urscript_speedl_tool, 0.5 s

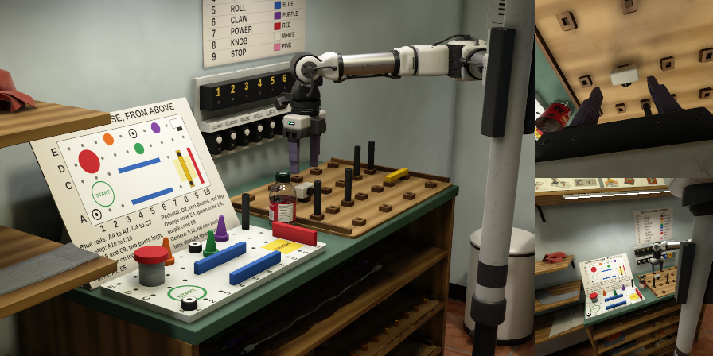R 89 473 1809, 0 100 -1, 58 0 81, 70. Base. Camera 568, 0 27 96, 100 -1 0

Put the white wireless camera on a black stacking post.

speedl(in_tool([-0.001, 0.003, 0.026, 0.00, 0.00, 0.00]), a=5)
rq_move(93)
set_base([0.000, 0.000, 0.000])
